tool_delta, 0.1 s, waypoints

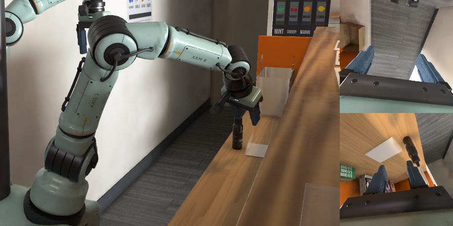R 211 351 1051, 28 78 55, -76 -17 62, 46. L -236 194 1268, 0 100 0, -93 0 37, 94. Camera 492, 0 31 95, 100 1 0

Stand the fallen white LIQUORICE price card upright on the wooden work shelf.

R501495526480497474500 L500500500
